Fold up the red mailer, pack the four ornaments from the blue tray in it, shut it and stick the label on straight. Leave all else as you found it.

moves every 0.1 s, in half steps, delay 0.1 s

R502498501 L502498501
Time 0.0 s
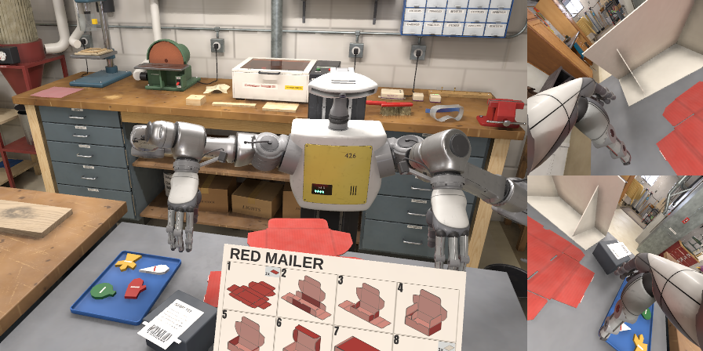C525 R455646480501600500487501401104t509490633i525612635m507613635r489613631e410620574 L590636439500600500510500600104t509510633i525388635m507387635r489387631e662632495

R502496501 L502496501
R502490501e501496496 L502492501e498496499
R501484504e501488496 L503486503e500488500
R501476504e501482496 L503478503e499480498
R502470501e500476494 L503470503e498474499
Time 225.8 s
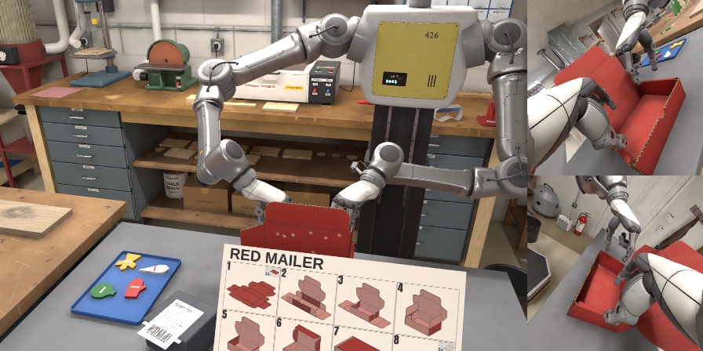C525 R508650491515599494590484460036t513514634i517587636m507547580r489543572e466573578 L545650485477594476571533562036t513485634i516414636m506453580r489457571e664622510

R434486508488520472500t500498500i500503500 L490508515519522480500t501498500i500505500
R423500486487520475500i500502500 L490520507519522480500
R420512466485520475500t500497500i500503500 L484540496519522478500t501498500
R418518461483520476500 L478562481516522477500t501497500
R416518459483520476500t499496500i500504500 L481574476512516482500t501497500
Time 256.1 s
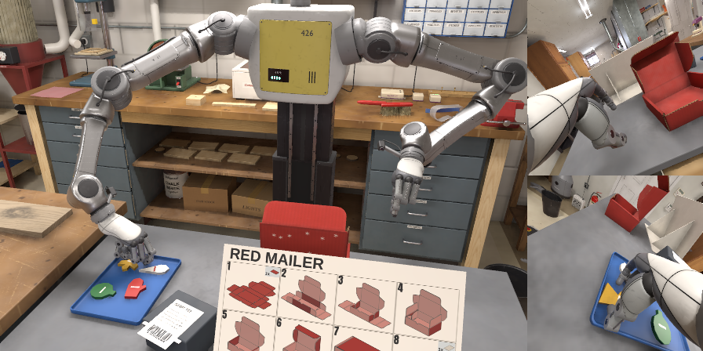C525 R414677493501600501592499461027t515520622i517581623m507547580r489543572e389577568 L584639496474589463518542589034t513484634i516414636m507453581r489456572e676571570

hold
R501504502499500498500t501503500i500498500
R502502501t501505500i500496500
R503502503
Rt500504501i500496501
Rt500504501i500496501
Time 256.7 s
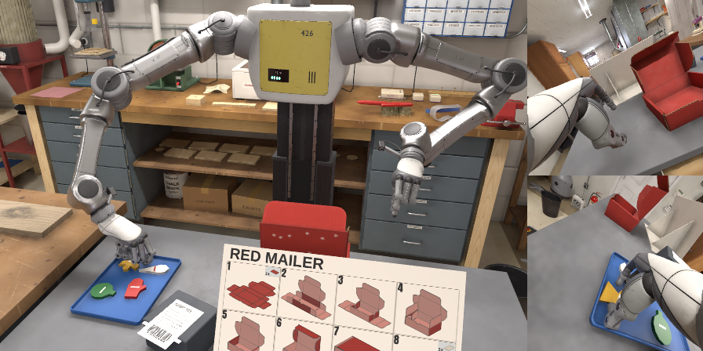C525 R414678493502600500592498461022t515524621i517578623m507547580r489543572e389577568 L584639496474589463518542589034t513484634i516414636m507453581r489456572e676571570

Ri501496500
Rt501505500i501495500
Rt501505500i501495500
Ri500495500
Rt499500500i499500500
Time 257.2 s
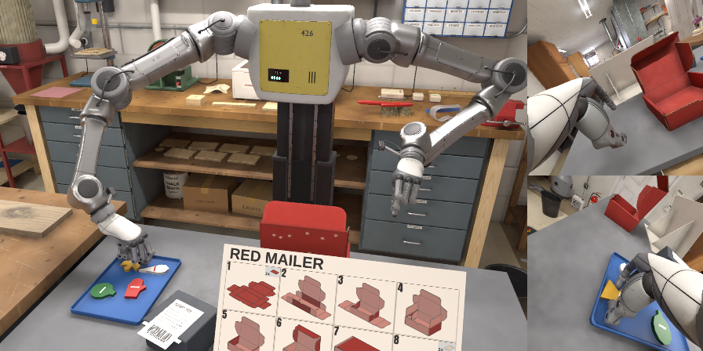C525 R414678493502600500592498461014t516530622i518572623m507547580r489543572e389577568 L584639496474589463518542589034t513484634i516414636m507453581r489456572e676571570

Rt500502499i500497499m500500499r500500499
Rt500504499i501496499m500500496r500500497
Rt500504499r500500497
Rt500505499m500500497r500500497
R501498504t500505499i500496499m500500497r500500497
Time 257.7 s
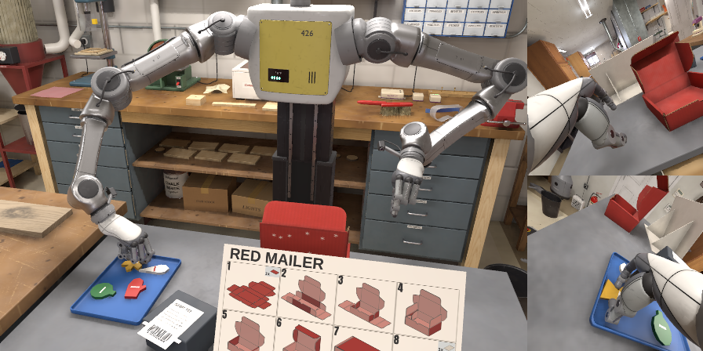C525 R414678493502600500592498461012t516531622i518570623m507547576r489543569e389577568 L584639496474589463518542589034t513484634i516414636m507453581r489456572e676571570

R499492504t500505499m500500497r500500497
R499484504t500503500i500497499m500500497r500500497
R499480502t500502500r500501498
R501476502
R508464500i500498499m500500501r500501500
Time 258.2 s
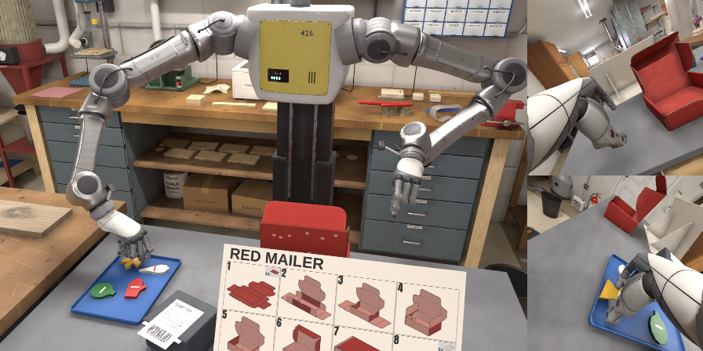C525 R414675493502600500592498461012t516531622i518570623m507547572r489544564e388575569 L584639496474589463518542589034t513484634i516414636m507453581r489456572e676571570

R510460497
R506476498
hold
hold
R539478506500516500500
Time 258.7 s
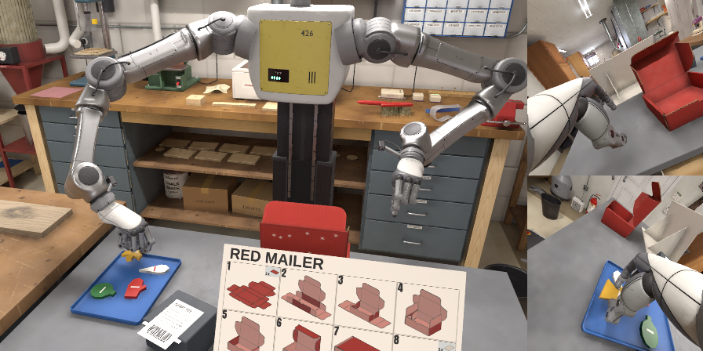C525 R416669493502600500592498461012t516531622i518570623m507547573r489545564e386570569 L584639496474589463518542589034t513484634i516414636m507453581r489456572e676571570

R577458510500530500500
R589450513500534500500
R589454513500534500500
R586460511500532500500t500504499i501496499
R586468511500532500500t500504499m500500499
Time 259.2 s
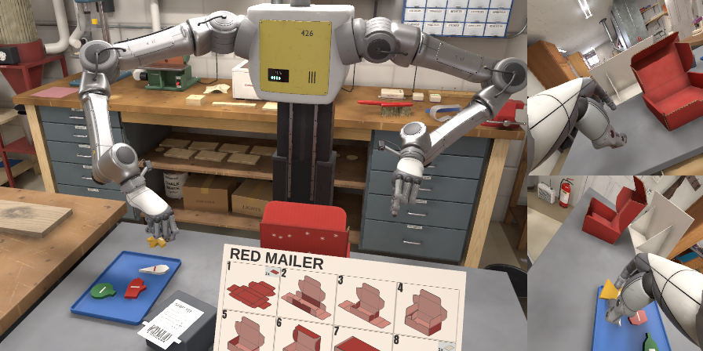C525 R436659494501600500578499438012t516531622i518570623m507547573r489545564e383559571 L584639497474589463518542589034t513484634i516414636m507453581r489456572e676571570

R590480510499534498500t500505499m500500498r500501499
R594490509499534498500t500504499i500497499m500501498r500501498
R590494510500534500500i500497500m500501498
R475498501500492500500t500500501i500500502m500499509r500498508
Rt500502501i500498502
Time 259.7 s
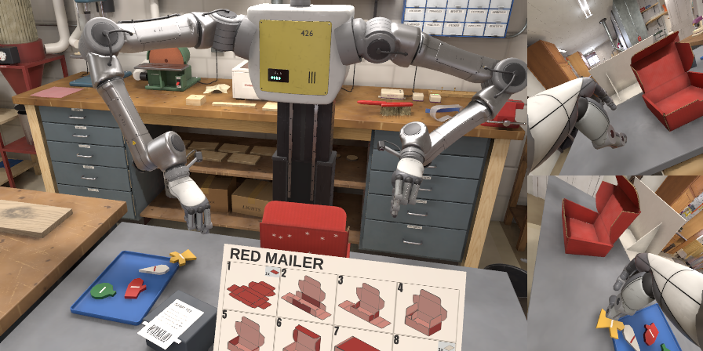C525 R459655496502600500559499419004t517536621i519565622m507548571r489545563e393541552 L584640496474589463518542589034t513484634i516414636m507453581r489456572e676571570

R452502505t500503501i500497501m500500507
Rt500504500i500495500
Rt501504500i501495500
Rt501504500i501495500
Rt501504501i501495500
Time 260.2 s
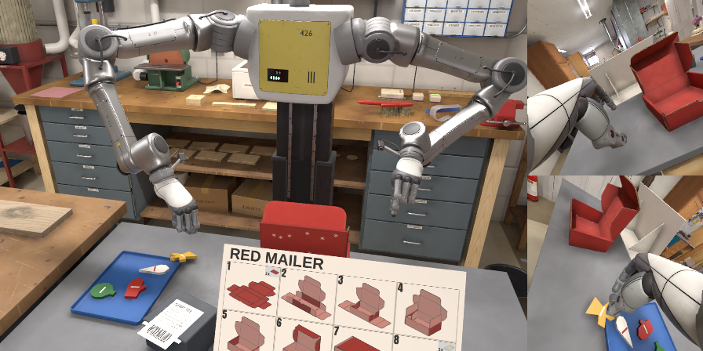C525 R450656496502600500565499424000t518541622i519560624m507547580r489544571e387547561 L584639496474589463518542589034t513484634i516414636m507453581r489456572e676571570

R497502503t499497500i499504499
R493512506498502501500t499494500i499507500
R491520507498504501500t500499500i500501500
R492522502500506500500t500499500i500501500
R494522500500506500500t499498500i499503500
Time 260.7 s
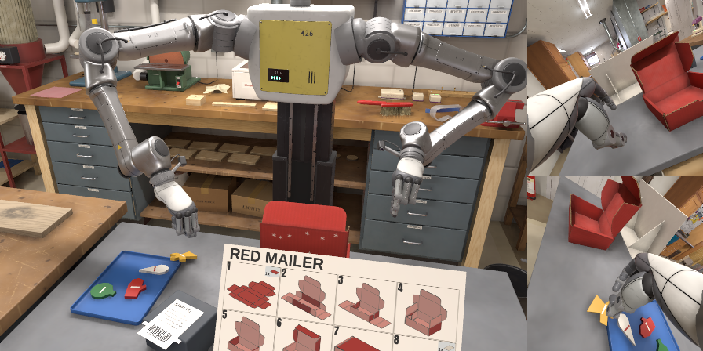C525 R449659496502600500563499423000t518539622i519562624m507547580r489544571e387549561 L584639496474589463518542589034t513484634i516414636m507453581r489456572e676571570

R494522500500506500500t499493500i499507500
R494520500498506501500t500499500i500501500
R492520502498506501500t500497500i500502500
R493524504498506501500t499495500i499505500
R497530503t499491500i499509500
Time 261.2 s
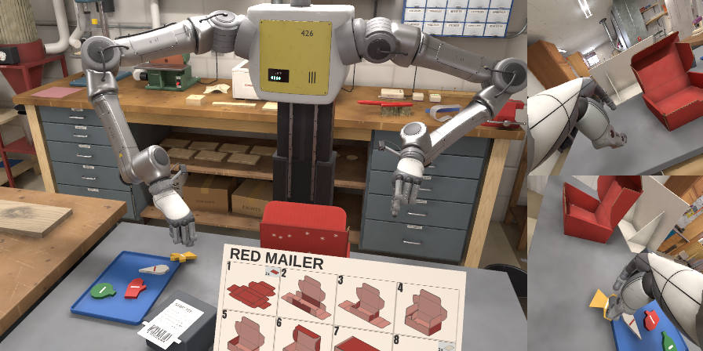C525 R447665495501600499559499419006t517535622i519567624m507547580r489544571e387554562 L584639496474589463518542589034t513484634i516414636m507453581r489456572e676571570

R499530504t498490500i498510500
R499516502500500500500t498490500i498510500
R499504502
hold
hold
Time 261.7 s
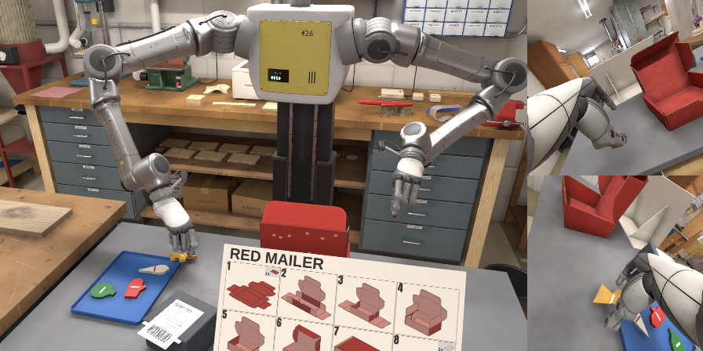C525 R446670496501600499558499419027t515521622i516581624m507547580r489544571e387560563 L584639496474589463518542589034t513484634i516414636m507453581r489456572e676571570

hold
R504514505
R506528507
R504528507
R501522504
R499522504
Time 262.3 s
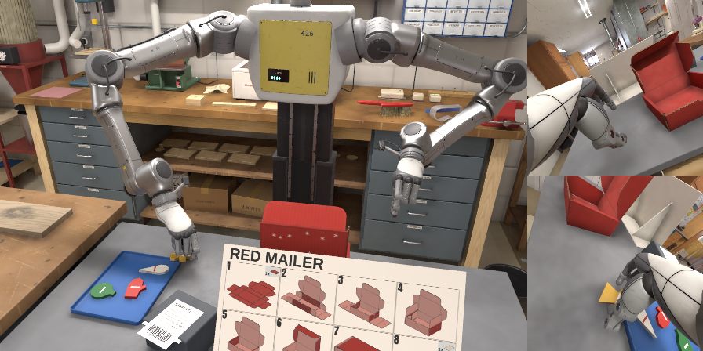C525 R447675496501600499558499419028t515521622i516581624m507547580r489544571e388564563 L584639496474589463518542589034t513484634i516414636m507453581r489456572e676571570

R499518504
R499510502
hold
hold
hold
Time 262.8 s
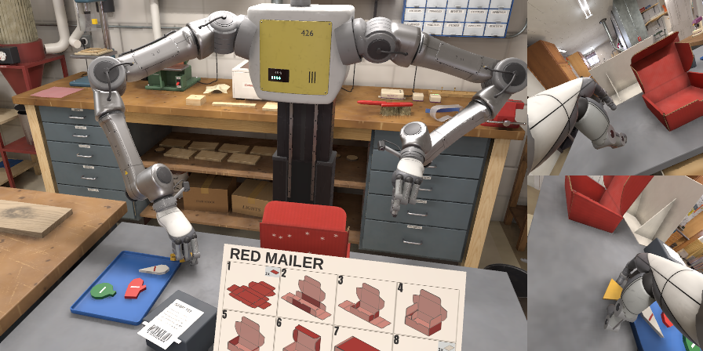C525 R447678497501600499558499419028t515520622i516581624m507547580r489544571e388568564 L584639496474589463518542589034t513484634i516414636m507453581r489456572e676571570

Rt501504500i501496500
R501502502t501506500i501495500
R501502502i501495500
Rt501504500i501495500
Rt500504500i500495500
Rt500504500i500495500
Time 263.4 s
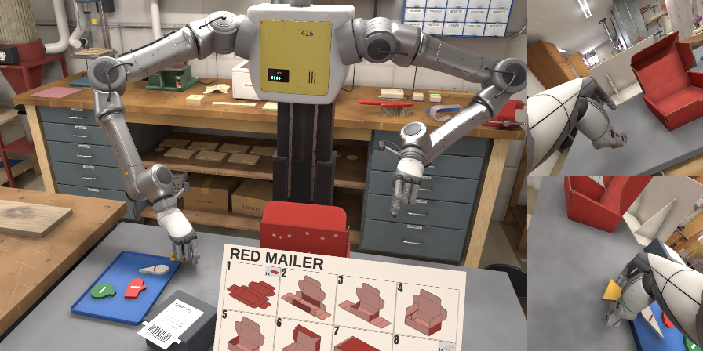C525 R447678496501600499558498419020t516526622i517576623m507547580r489544571e389569564 L584640496474589463518542589034t513484634i516414636m507453581r489456572e676571570

Rt500504500i500495500
Rt501504500
Rt500501500i500499500
Rt500503499i501497499m500500499r500500499
Rt500506499i501494498m500500496r500500497
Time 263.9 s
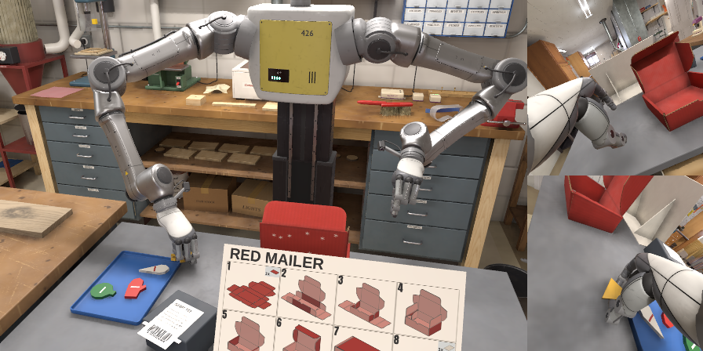C525 R447678496501600499558498419014t516530622i518572623m507547580r489544571e389569564 L584639496474589463518542589034t513484634i516414636m507453581r489456572e676571570

Rt500507498i501493497
Rt500506498i501493498m500500497r500500497
Rt500505499i501495499m500500497r500500497
Rt500504500m500500497r500500497
R501494502t499498502i499503503m500500505r500500504
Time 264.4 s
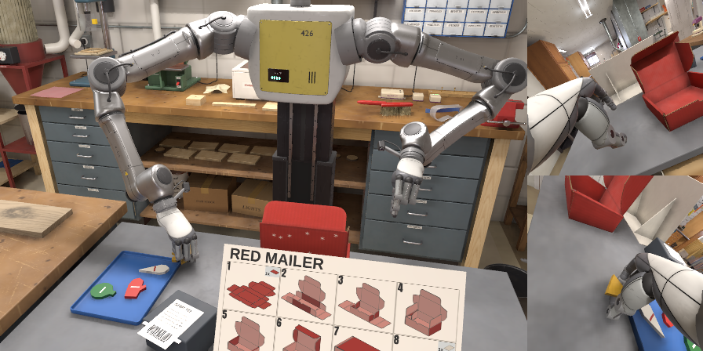C525 R447679497501600499558499419002t518537620i519564621m507547575r489544567e389569564 L584639496474589463518542589034t513484634i516414636m507453581r489456572e676571570

R501490504t500500502i499500503
R503486503t500502501
R503484503i500496501
R509486504t501504500i501495500
R516490506t501504501i501495500
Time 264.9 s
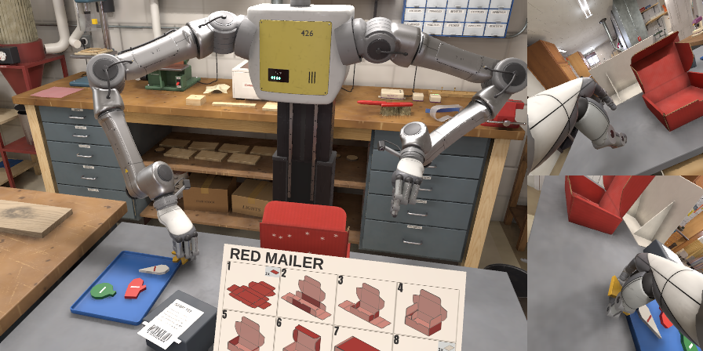C525 R448676497501600499558499419000t518540622i519563624m507547580r489544571e388566563 L584639496474589463518542589034t513484634i516414636m507453581r489456572e676571570

R522490506i501494500
R527490507t500504500
R520492505t500504499i500496498
Rt501507497i501493496m500500497r500500498
R501496504t501509496i502491495r500500497
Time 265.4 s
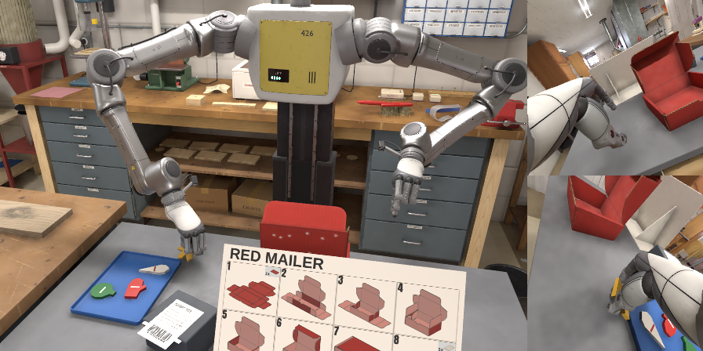C525 R453674498501600499558499419000t519544623i520557625m507547580r489544571e390562559 L584640496474589463518542589034t513484634i516414636m507453581r489456572e676571570

Rt501509497m500500496r500500497
Rt501508497m500500497r500500497
R508488500500502500500t501508497m500500497r500500497
R525470499500508500500t501508497m500500497r500500497
R535456500502512501500t501508497m500500497r500501497
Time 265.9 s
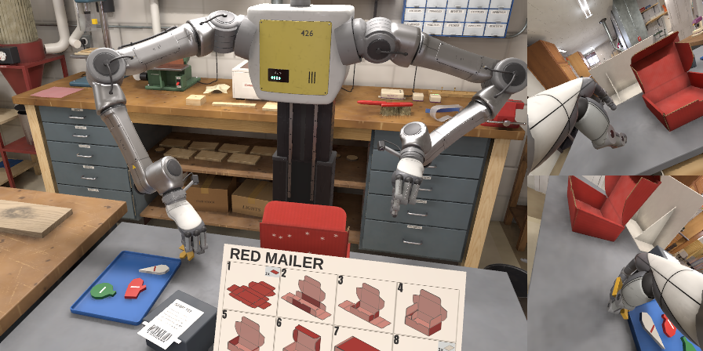C525 R454673498501600499558499418000t519545622i521556624m507547574r489544566e391561558 L584639496474589463518542589034t513484634i516414636m507453581r489456572e676571570

R535452500503514503500t501508497m500500497r500501497
R540452501502516501500t501508497m500500497r500501497
R548458501500518500500t501508497m500500497
R556462501501520502500t501508497m500501498r500501498e538476458
R563466501501524502500t501508497m500501498e534494466
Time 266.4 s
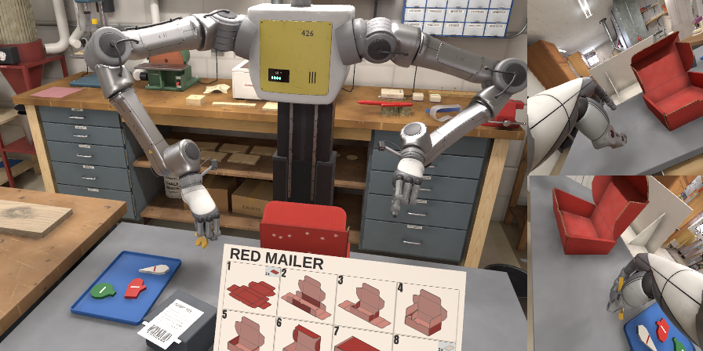C525 R464662498501600501547500412000t519545622i521556624m507547570r489545562e399545545 L584640496474589463518542589034t513484634i516414636m507453581r489456572e676571570

R566468505500524500500t501508497m500501499r500501499e528510474
R568468504500524500500t501508497e528522475
R569472501500522500500t501508497e534524472
R572482498498518501500t501508497e547520462
R573492494498512501500t501508497e564516453
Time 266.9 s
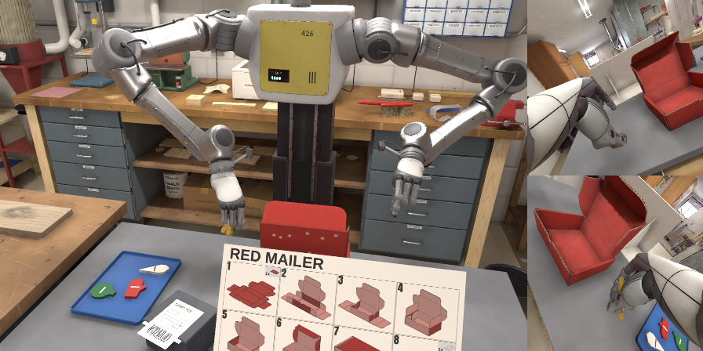C525 R483653498501600501524501403000t519545622i521556624m507548568r489546560e407547537 L584639496474589463518542589034t513484634i516414636m507453581r489456572e676571570

R576496489498510501500t501508497
R575500487500508500500t501508497
R571500488500508500500t501508497
R568502491498508501500t501508497e569516466
R566502492498508501500t501508497e571516470
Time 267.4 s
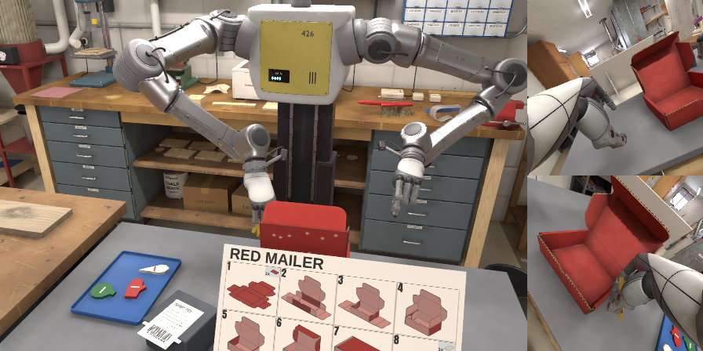C525 R501652495501600501515501401000t519545622i521556624m507548568r489546560e424552526 L584640496474589463518542589034t513484634i516414636m507453581r489456572e676571570

R563502487500508500500t501508497e566518475
R556506478500506500500t501508497e559514479
R545516469t501508497e552520485
R532526464t501508497e540528493
R516538467498500499500t501508497e527534499
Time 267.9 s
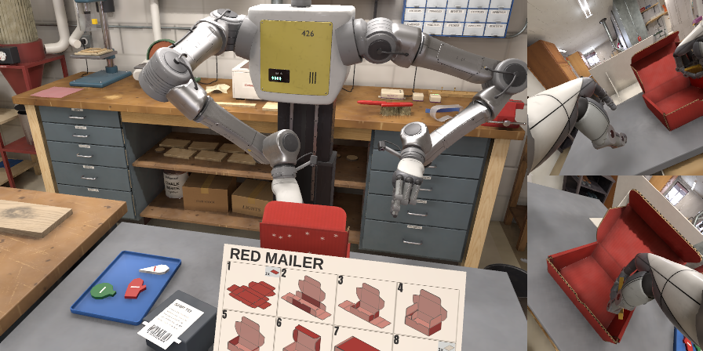C525 R520655488500600502508502400000t519545622i521556624m507548568r489546560e441556520 L584640496474589463518542589034t513484634i516414636m507453581r489456572e676571570

R500550469t501508497e518540503
R494552479t501508497e514540504
R496552493t501508497
R498546501t501508497
R499538504t501508497
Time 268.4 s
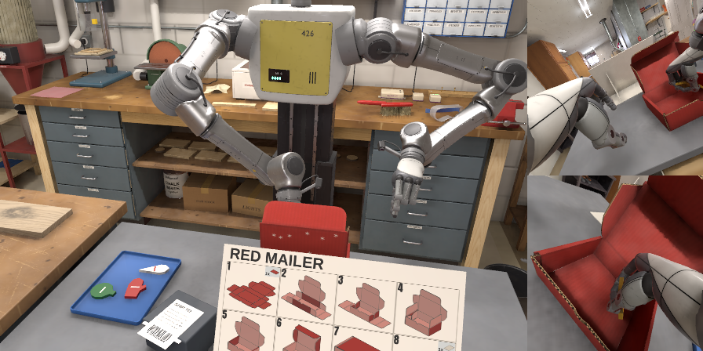C525 R522668481500600501508501400000t519545622i521556624m507548568r489546560e446566520 L584640496474589463518542589034t513484634i516414636m507453581r489456572e676571570

R497532505t501508497
R497526505t501508497
R497516505t501508497
R499506502t501508497
Rt501508497
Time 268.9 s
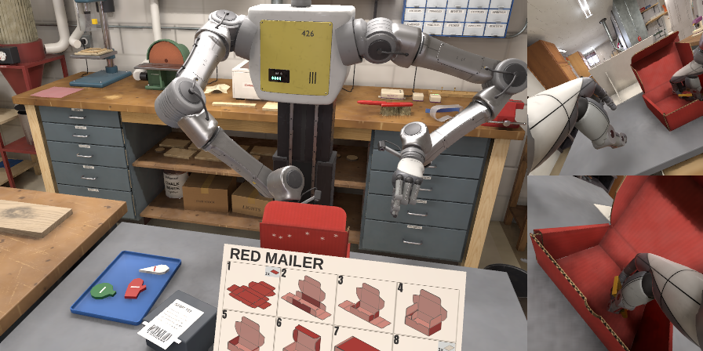C525 R521677482500600501508501400000t519545622i521556624m507548568r489546560e447574523 L584640496474589463518542589034t513484634i516414636m507453581r489456572e676571570

Rt501508497
Rt501508497
Rt501507497i501493496m500500501r500500501
Rt500501499i500499498m500499505r500499505
Rt499495500i499505500m500499509r500499506
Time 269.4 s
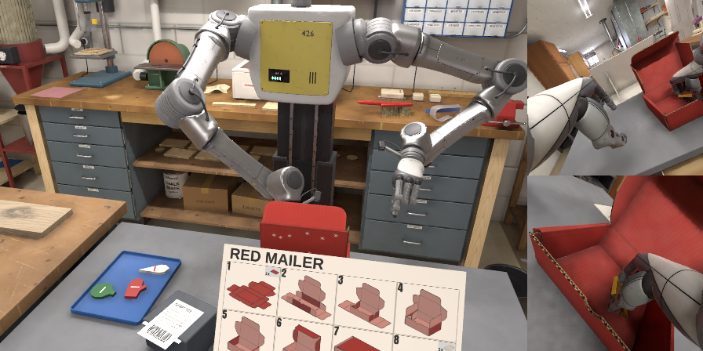C525 R521677482501600501508501400000t519545622i521556624m507549568r489546560e447574523 L584640496474589463518542589034t513484634i516414636m507453581r489456572e676571570

Rt499493500i499507500m499501508r500497508
Rt499494500i499506500m499500507r500498507
Ri498503500
Ri499501500
hold
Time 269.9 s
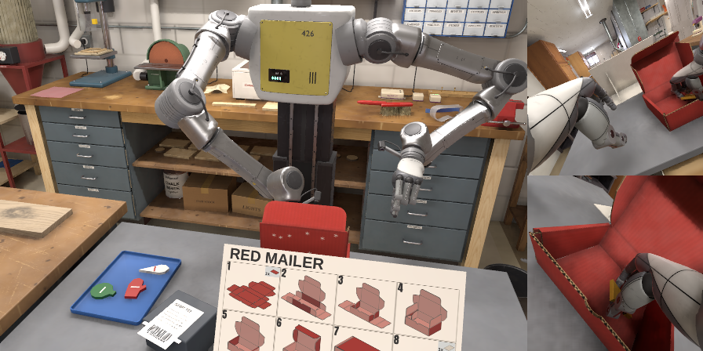C525 R521677482501600501508501400002t518538622i519564624m506547580r489543571e447574523 L584640496474589463518542589034t513484634i516414636m507453581r489456572e676571570

Rt499496500i499504500
R497498503t499495500i499505500e505494496
hold
hold
Rt499497500i499503500
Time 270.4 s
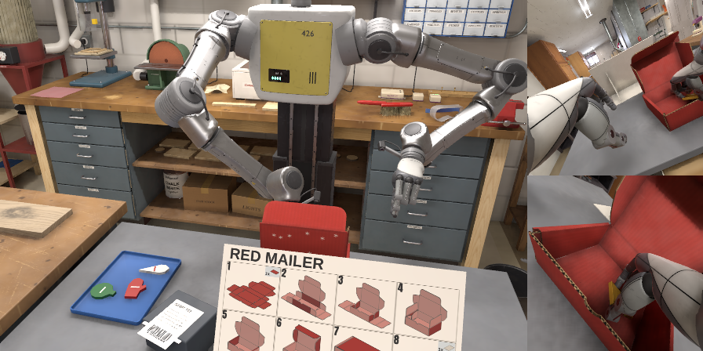C525 R521677482501600501508501400009t517533622i518569624m506547580r489543571e447574522 L584640496474589463518542589034t513484634i516414636m507453581r489456572e676571570

Rt499495500i499505500
hold
R498500501
hold
R499498502
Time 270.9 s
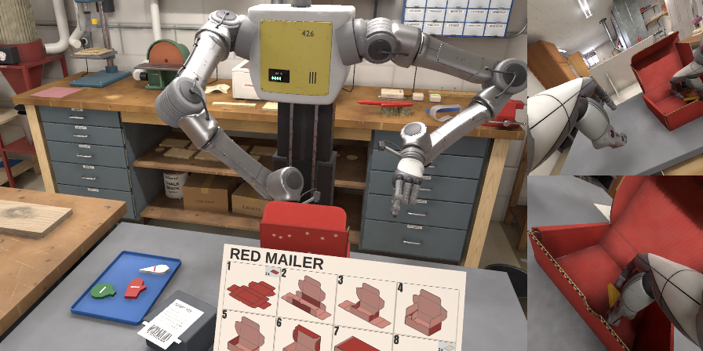C525 R521677481501600501508501400016t516528622i517574624m506547580r489543571e447574522 L584640496474589463518542589034t513484634i516414636m507453581r489456572e676571570

Rt500496500i500503500
Rt499495500i499505500
hold
hold
Rt500499500
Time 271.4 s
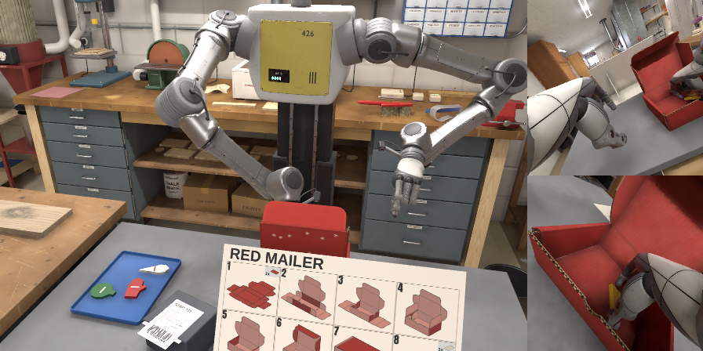C525 R521677482501600501508501400023t515524622i517578624m506547580r489543571e447574522 L584640496474589463518542589034t513484634i516414636m507453581r489456572e676571570

hold
Rt500497500i500503500
Rt499495501i499505501
hold
Ri500502500
hold
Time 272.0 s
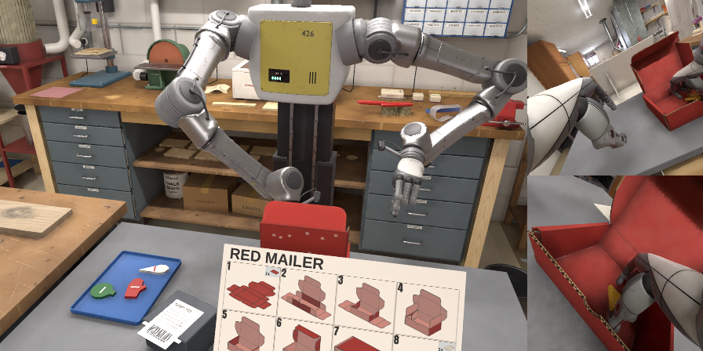C525 R521677482501600501508501400030t514519623i516583625m506547580r489543571e447574522 L584640496474589463518542589034t513484634i516414636m507453581r489456572e676571570

hold
R499486502
R498462501
R496446501
R495442504e492450488
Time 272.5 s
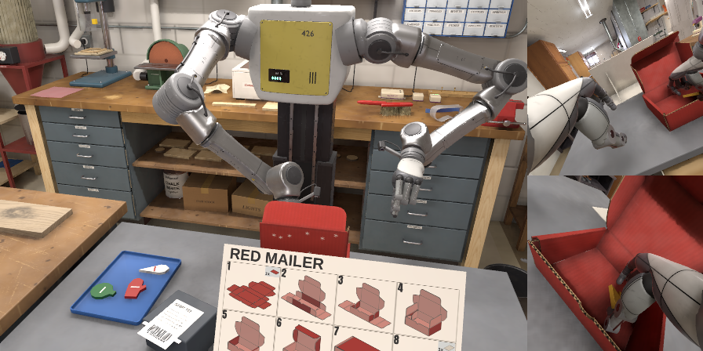C525 R521672481501600500508500400031t514518623i516583624m506547580r489543571e446571522 L584640496474589463518542589034t513484634i516414636m507453581r489456572e676571570

R495454504e493460491
R497478503e499482496
hold
hold
hold
R493464527
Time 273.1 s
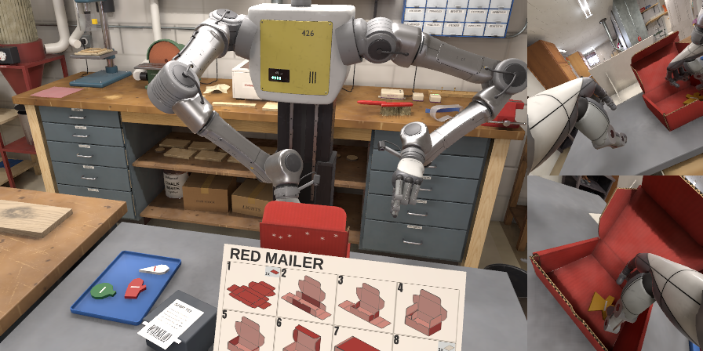C525 R520665482501600501508501400031t514518623i516583624m506547580r489543571e444564520 L584640496474589463518542589034t513484634i516414636m507453581r489456572e676571570

R483434550
R454444559500504500500e450456508
R424470555500508500500e435468518
R403484540500512500500e423482530
R395494527502516501500e419490537
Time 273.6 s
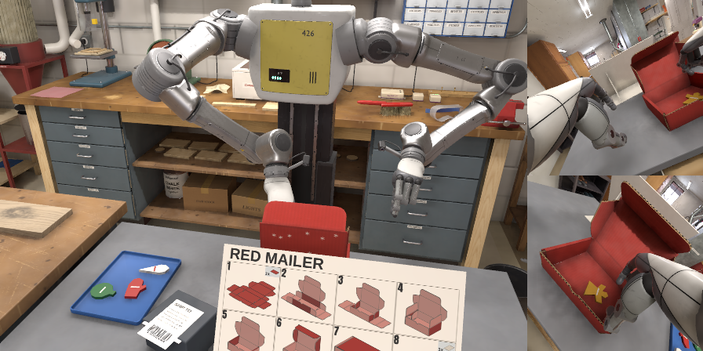C525 R511654492501600500505500400031t514518623i516583624m506547580r489543571e433556522 L584640496474589463518542589034t513484634i516414636m507453581r489456572e676571570

R392498524502518501500e422488540
R394500521500518500500t500499501i500501501e425486544
R399500501500516500500e433484544
R401504480502512501500t500498501i500501501e441480541
R404506469501508502500e449480539
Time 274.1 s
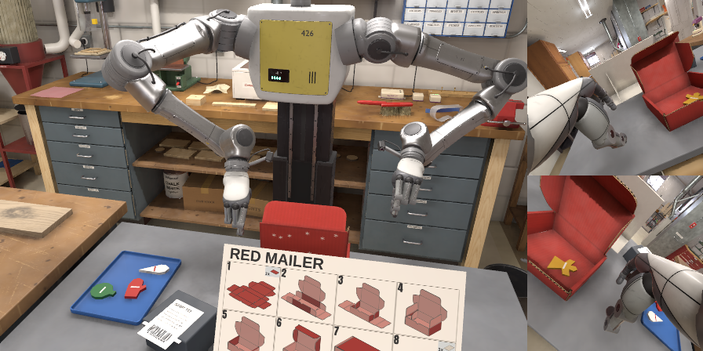C525 R482654497501600500490500401032t514518624i516584625m506547580r489543571e411552534 L584639496474589463518542589034t513484634i516414636m507453581r489456572e676571570

R405506466500508500500t500499501i500501501e454480538
R403508467500508500500i500501501e460484536
R403508465500508500500t500499501i500501501e464490535
R404508460500510500500i500501501e469492531
R405510458498510501500t500498501i500501501e479494522
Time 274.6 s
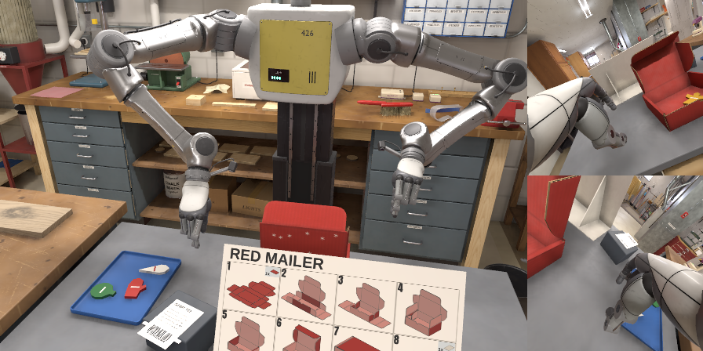C525 R456656487501600501482501402034t514516625i516586626m506547580r489543571e399548545 L584640496474589463518542589034t513484634i516414636m507453581r489456572e676571570

R403510459498508501500t500499501i500501501e481498522
R398510462498508501500t500499501i500501501e480500524
R396508463498508501500t500499501i500501501e485502519
R400504462500508500500t500499501i500501501e489504513
R397504460500510500500i500501502e494506508
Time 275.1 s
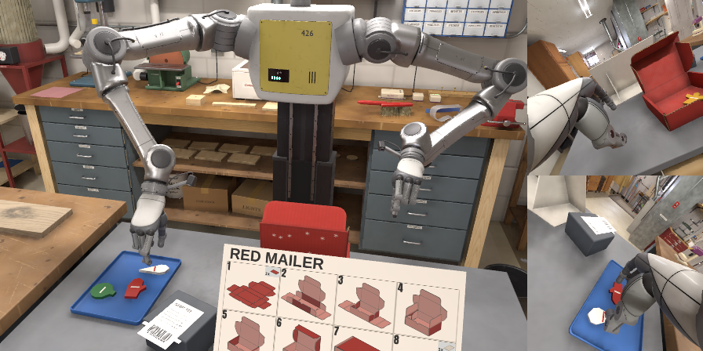C525 R429659475501600501474501403037t513514627i516588628m506547580r489543571e394547551 L584640496474589463518542589034t513484634i516414636m507453581r489456572e676571570

R398506462498510501500t500499501e497510505
R402506461498508501500t500498501i500501501e502514499
R413510464498508501500t500498501e508520492
R446524478t500499501
R482536495
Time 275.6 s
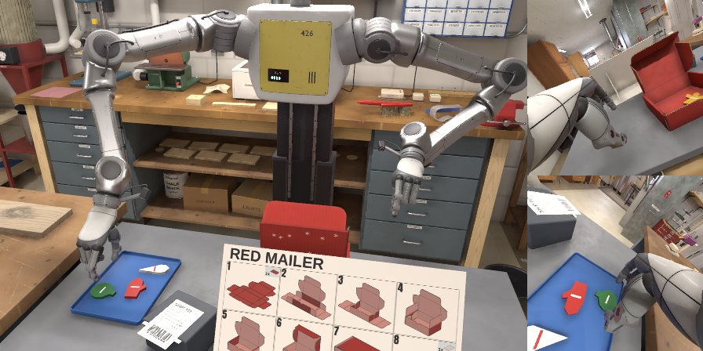C525 R404661465501600501467502405040t513513628i516589630m506547580r489543571e393549551 L584639496474589463518542589034t513484634i516414636m507453581r489456572e676571570

R499526502
hold
hold
hold
R501500502
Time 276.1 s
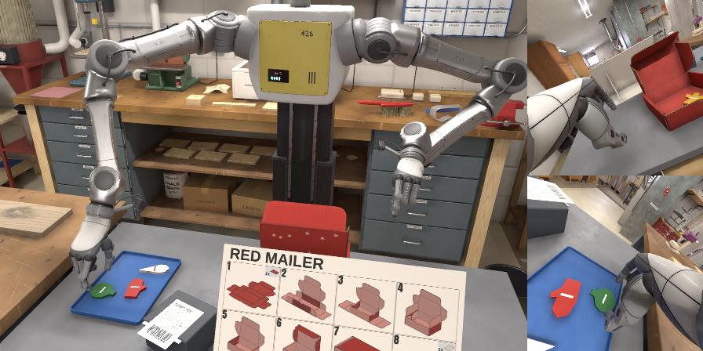C525 R399667463501600501466501406040t513512629i516590630m506547580r489543571e394555551 L584639496474589463518542589034t513484634i516414636m507453581r489456572e676571570

hold
hold
hold
R504516505498500501500
R506534507496502501500
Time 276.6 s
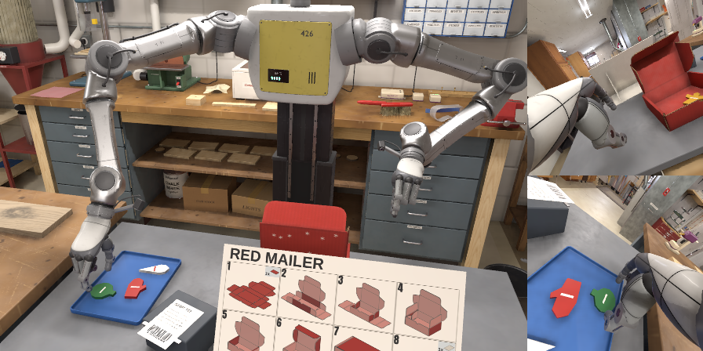C525 R400667463501600500466501406040t513512629i516590630m506547580r489543571e394555551 L584639496474589463518542589034t513484634i516414636m507453581r489456572e676571570

R504540507
R501532504498500501500
R501518502
R501504502
hold
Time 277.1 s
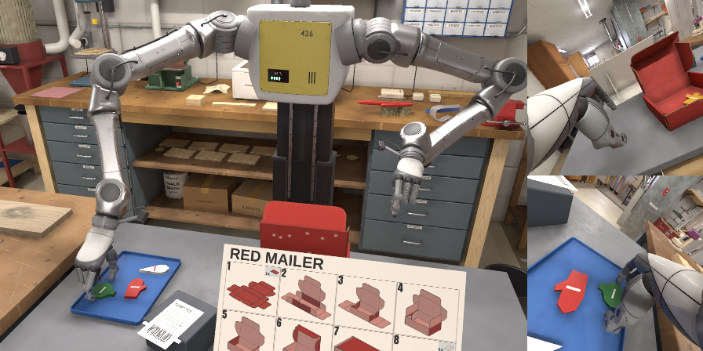C525 R400675464500600499465499406041t513512629i516590630m506547580r489543571e395564553 L584639496474589463518542589034t513484634i516414636m507453581r489456572e676571570

hold
R501502502t500502498i500498498
Rt501505495i500495495
R501504502t501505495i500495495
Rt501504496i500495496
R501502502t501503498i501495498
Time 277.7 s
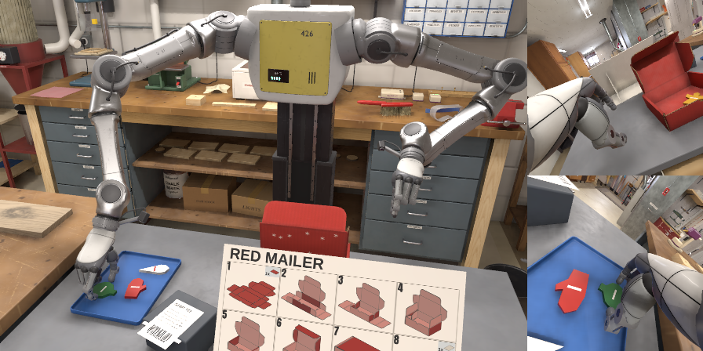C525 R401676464500600499465499406033t514517624i516584625m506547580r489543571e395565553 L584640496474589463518542589034t513484634i516414636m507453581r489456572e676571570

R501502504i501495499
R499502504t500500503i500499500
R499502502t500502503i500497499m500500499r500500499
R498502501t500504502m501500496r500500497
Rt500506500i500495499
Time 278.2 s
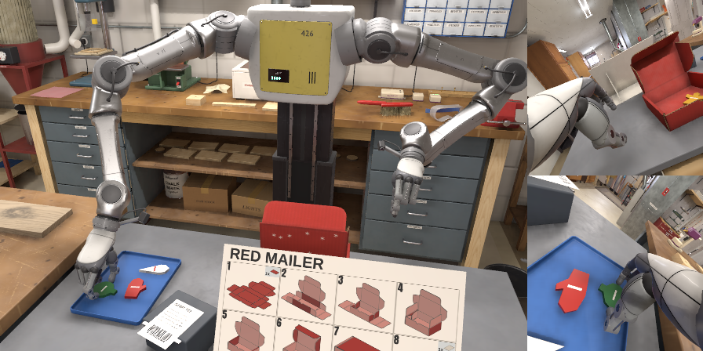C525 R401677464500600499465499406031t514517625i517581623m506547579r489543571e395566553 L584639496474589463518542589034t513484634i516414636m507453581r489456572e676571570

R499504502t501507498m500500497r500500497
Rt501506498m500500497r500500497
R499502502m500500497r500500497
R499496504m500500497r500501497
R499488504
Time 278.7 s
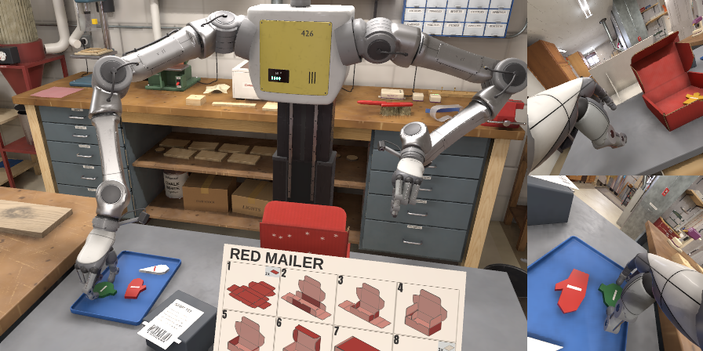C525 R400677464500600499465499406030t514518624i517580623m507547573r489543566e395566553 L584640496474589463518542589034t513484634i516414636m507453581r489456572e676571570

R499482504
R501478502t500505499i500495499m500500499r500501499e500478494
R506472500e501474489
R508468500t500506499i501494499m500501497r500501498e500472492
R507480504e500482494
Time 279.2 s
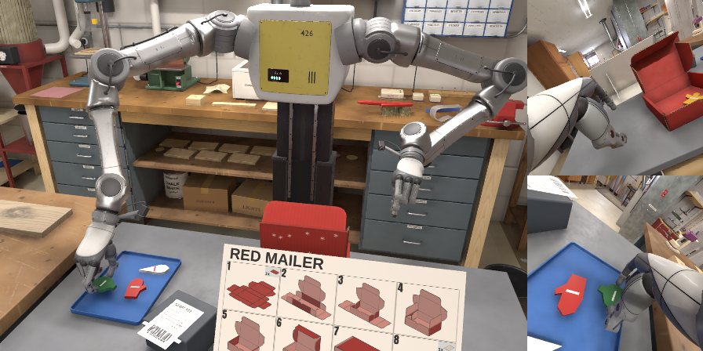C525 R401671464500600498465499406028t514519623i517580623m507548571r489545563e394561553 L584640496474589463518542589034t513484634i516414636m507453581r489456572e676571570

Rt500506499m500501498r500501498
hold
R498498501
R502498501
R517492510
